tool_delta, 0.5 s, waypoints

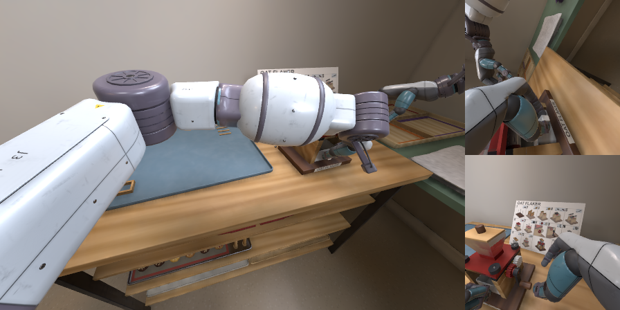R 504 252 530, -52 84 -12, -30 -5 95, 26, tips 21 26 153, 22 90 155, 9 54 93. L 349 340 429, -16 85 51, -95 0 -30, 3, tips 22 -40 153, 24 -72 155, 9 -56 79. Camera 404, 0 62 78, 100 0 0

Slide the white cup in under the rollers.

R500500500501499500500t500499500i500500500m500500500 L500500500500500500509t500507500i499491500m500500501
